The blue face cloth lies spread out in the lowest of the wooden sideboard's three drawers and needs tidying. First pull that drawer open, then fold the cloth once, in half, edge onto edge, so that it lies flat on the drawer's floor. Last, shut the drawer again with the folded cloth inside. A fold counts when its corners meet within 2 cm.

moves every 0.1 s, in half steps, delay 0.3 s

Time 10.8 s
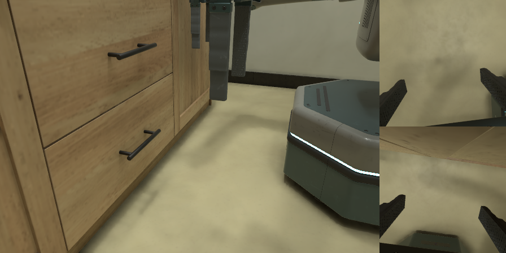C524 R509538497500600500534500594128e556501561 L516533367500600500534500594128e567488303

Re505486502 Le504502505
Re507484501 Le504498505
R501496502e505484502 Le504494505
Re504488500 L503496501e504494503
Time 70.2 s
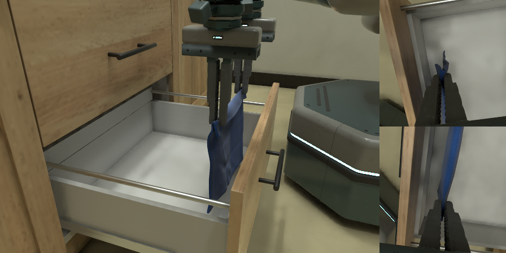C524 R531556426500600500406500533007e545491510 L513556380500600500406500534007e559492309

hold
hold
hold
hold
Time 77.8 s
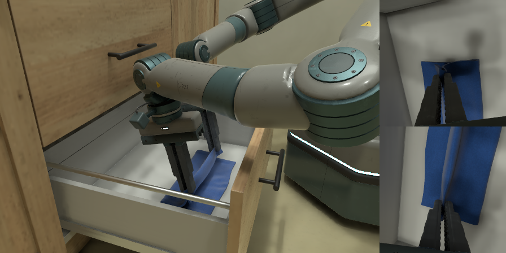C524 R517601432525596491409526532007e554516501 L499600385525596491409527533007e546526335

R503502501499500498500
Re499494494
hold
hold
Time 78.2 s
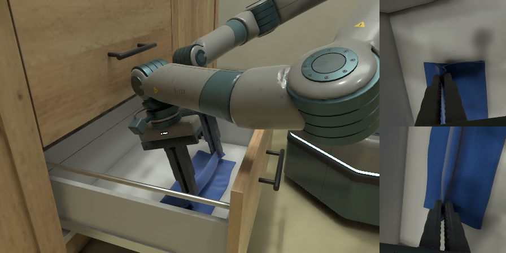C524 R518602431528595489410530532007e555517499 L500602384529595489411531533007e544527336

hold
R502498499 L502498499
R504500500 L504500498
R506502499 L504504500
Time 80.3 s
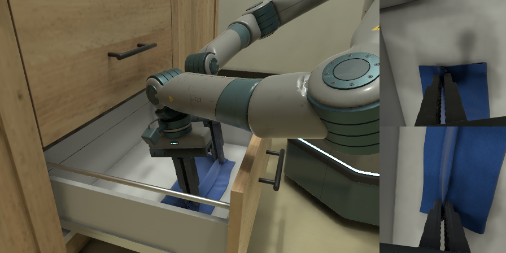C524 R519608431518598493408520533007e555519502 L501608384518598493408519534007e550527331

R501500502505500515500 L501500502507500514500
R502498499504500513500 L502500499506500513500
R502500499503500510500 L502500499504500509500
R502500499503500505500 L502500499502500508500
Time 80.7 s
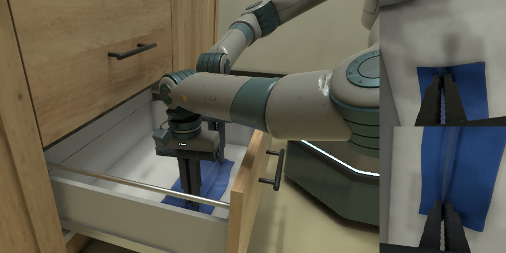C524 R519609431507600497406508533007e555519504 L501608384507600497406508534007e555525327

R500498500502500504500
R500498500
hold
hold
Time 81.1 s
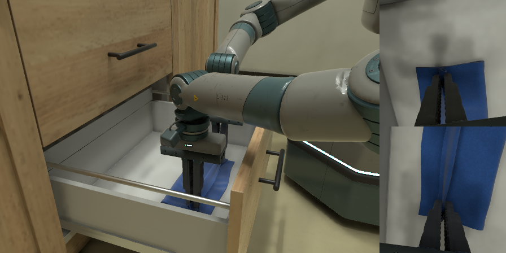C524 R520609431500600499406501534007e555519505 L501608384501600500406501534007e557524323

R500500500 L500502500
R500504500 L500504500
R500506500 L500508500
R500506500 L502508499
R502504499
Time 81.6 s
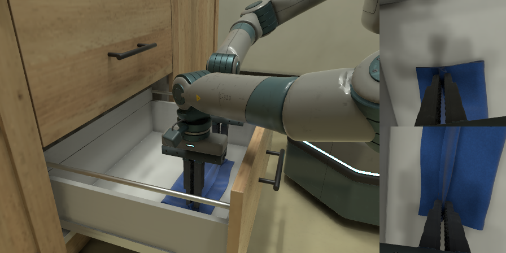C524 R519609431500600500406500534007e555519505 L501608384500600500406500534007e558524323

R504502500500500500504 L505506497499500498504
R506502499
R506502499500500500504 L505504497500500500503
R506502499 L507502496
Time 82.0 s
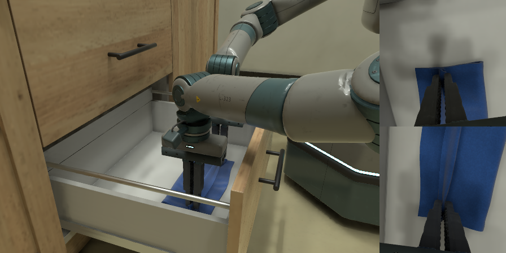C524 R519610431500600500406500534007e555519505 L501609384500600500406499534007e558524323

R506502499500500500504 L507500496500500500504
R508502498e499496498 L507500496
R508502498500500500504 L507500496499500498504
R508502498 L508500498
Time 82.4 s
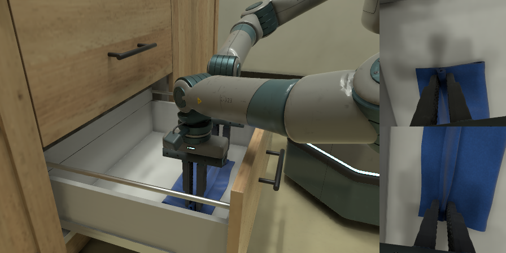C524 R520610431500600500406500534015e555519505 L502610384499600500406499534014e558524323

R508502498500500500504 L506500499499500498504
R507502496 L506500499
R507502496499500498504 L506500499500500500504
R507502496 L508500498
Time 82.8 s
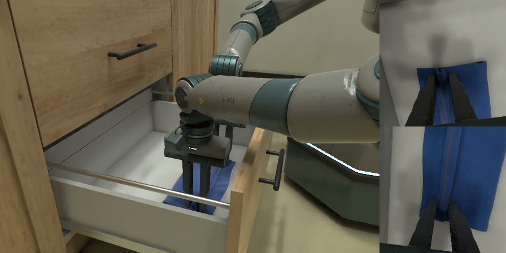C524 R521610431499600500406499534022e555519505 L503610384500600500406500534022e559523322

R508500498499500498504 L507500496500500500503
R508502498 L505500497
R506502499500500500504 L505500497500500500504
R506502499
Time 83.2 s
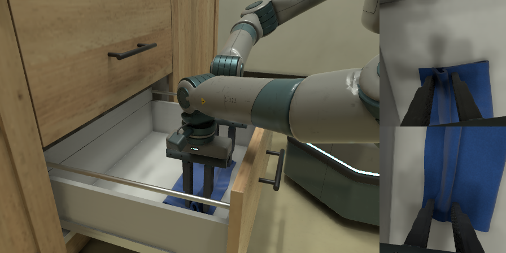C524 R522610430500600500406500534030e555519505 L504610383500600500406500534030e559523322

R506500499
hold
R504502500
R503502501
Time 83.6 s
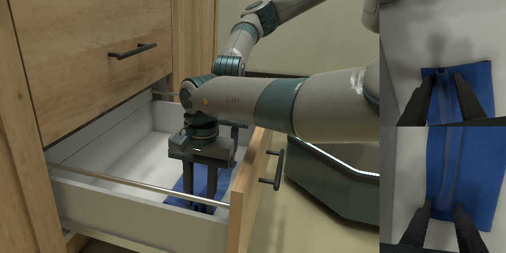C524 R523610430500600500406500534037e555519505 L505610383500600500406499534038e560523321

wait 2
L502494499
L502488499
L502482499
L500480500
L498484501
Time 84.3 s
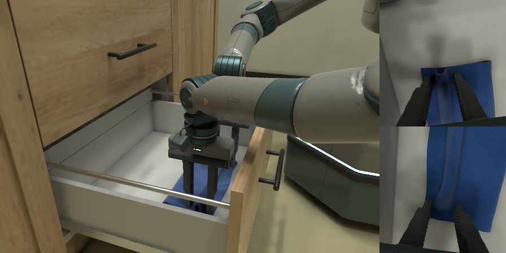C524 R523610430500600500406500534037e555519505 L505610383500600501406499534038e560522321

L497490504499500498496
L495494503
L495496503500500500496
L494496501
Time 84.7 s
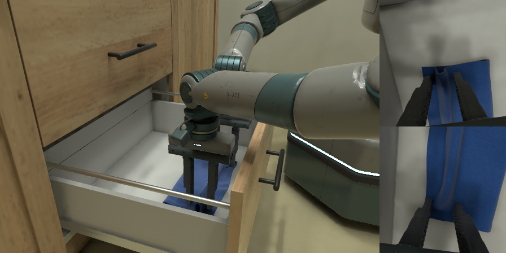C524 R523610430500600500406500534037e555519505 L505607383500600500406500534038e560521320

L495498503500500500495
L495498503
L496500502500500500497
L496504502
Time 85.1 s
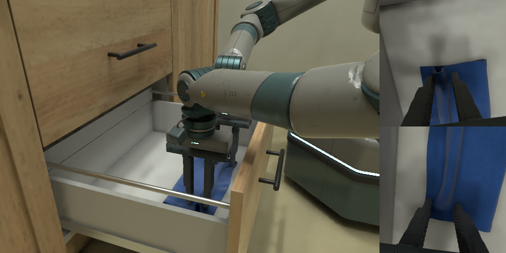C524 R523610430500600500406500534037e555519505 L504606383500600500406500534030e559521321

L496506502498500501497
L496508502
L496508502500500500496
L496508502
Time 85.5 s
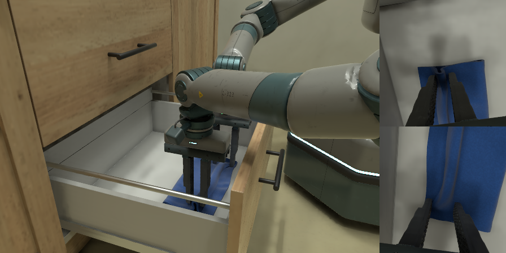C524 R523610430500600500406500534037e555519505 L503607383501600500406500534022e559522322

L498508501
L500508500
L500506500
L500504500
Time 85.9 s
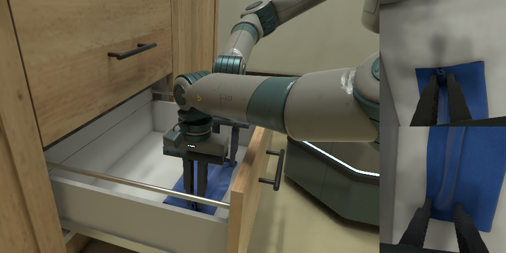C524 R523610430500600500406500534037e555519505 L502609384501600500406501534015e558523323

L500504500
hold
hold
hold
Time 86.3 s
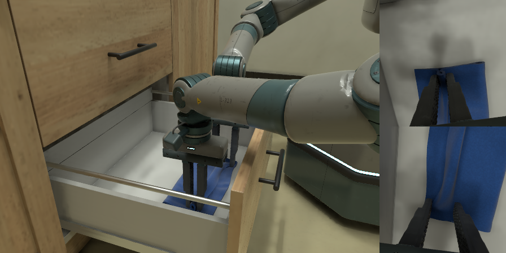C524 R523610430500600500406500534037e555519505 L502610384501600500406501534015e558524323

L502504499
L504504498501500502504
hold
L505504497499500503504
L507504496
L507502496500500500504
L507502496500500500500
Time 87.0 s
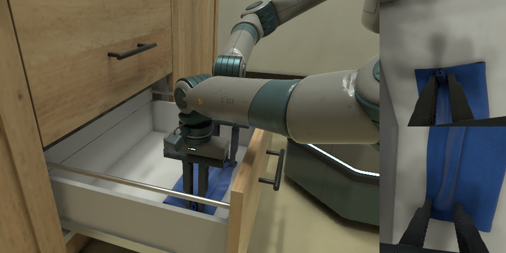C524 R523610430500600500406500534037e555519505 L502610384500600501406500534021e559524323

L507504496500500500504
hold
hold
hold
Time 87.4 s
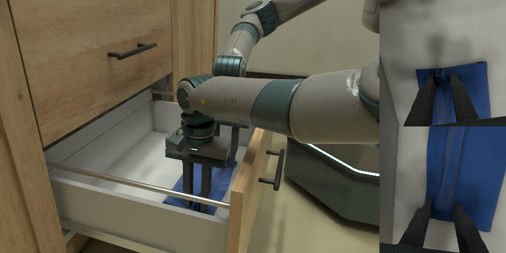C524 R523610430500600500406500534037e555519505 L503610383499600501406499534029e559523322

R503496501 L504498500
R504492500 L504494500
R504484500 L506486499
R504476498 L504478498
R500470500 L502472499
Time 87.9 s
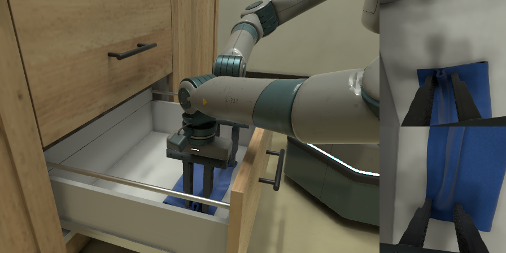C524 R523610430500600500406500534037e555519505 L503610383499600501406499534029e560523322

R498468501 L500468500499500498500
R495468504 L498466501
R491468504500500500496 L493466504499500498504
R486474507 L489472505499500498500
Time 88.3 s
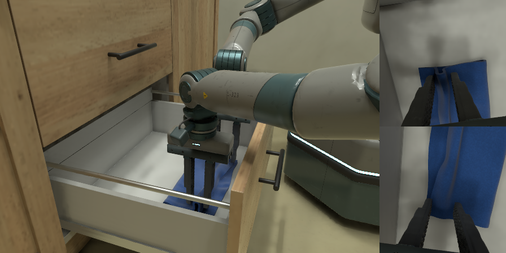C524 R523606430500600500406500534037e554517506 L504606383499600500406499534029e560522321

R481480507499500498500 L486476507498500496500
R476486510498500496500 L480482510
R470490512 L475488512498500496500
R466494512498500496500 L471494514498500496500
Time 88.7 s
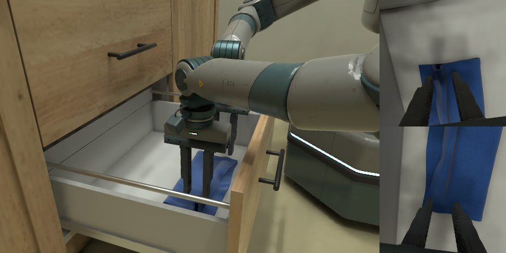C524 R522601431500600500406500534033e553515507 L503601384500600500406500534033e558520321

R466498512498500496500 L469498515498500496500
R467504514498500496500 L470502512498500496500
R468508516498500496500 L472506511498500496500
R469512515498500496500 L473510509498500496500
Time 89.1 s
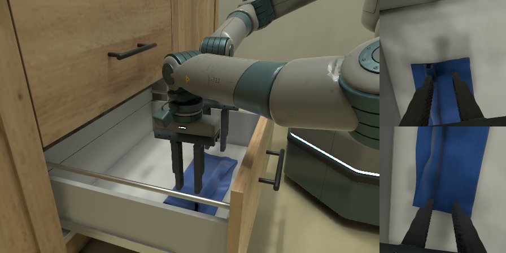C524 R516599433503600499406503534033e552513507 L498599386503600499406503534033e554522324

R472514511498500496500 L476512510498500496500
R476516510 L478512509
R479516508499500498500 L479512508499500498500
R481514507499500498500 L483512506499500498500
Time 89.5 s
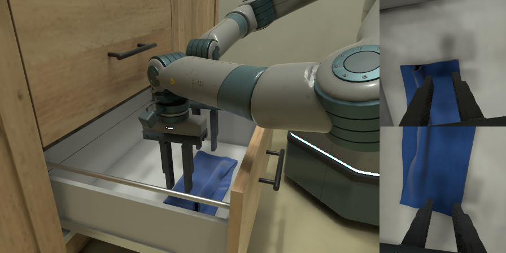C524 R509602435506600498406507534033e553514504 L492601388506600498406507534033e549526331

R485512505 L487514504
R488508503 L491510504497500499500
R492504502 L493506504
R496502502500500500500 L496500502
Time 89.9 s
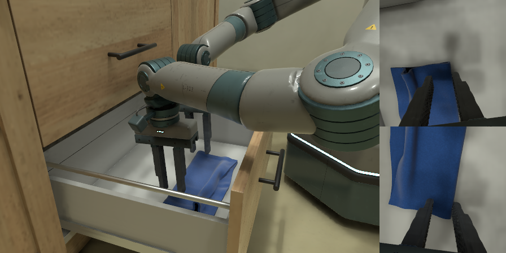C524 R506605437508600497406508534033e553515501 L489604389508600498406508534033e547528335

hold
hold
hold
R500500500 L500500500
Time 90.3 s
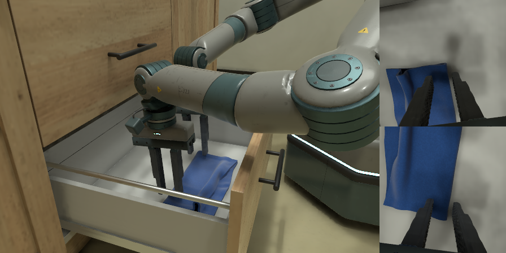C524 R505606437508600497406509534033e554515500 L488605390508600497406509534033e546529337

R500502500 L500504500
R500506500 L502508499
R502508499 L502510499
R502512499 L502512499
R502512499 L501514502
R501512502 L501514502
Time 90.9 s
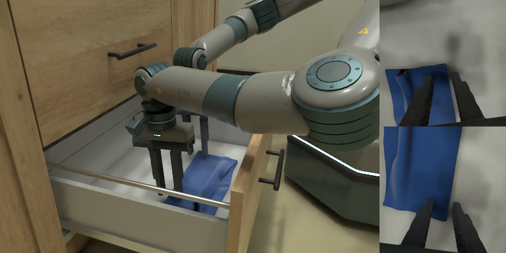C524 R505607437508600497406509534033e554515499 L488606389508600497406509534033e546529337

R501510502 L501512502
R501508502 L500508500
R500504500 L500504500
R500502500 L502502499
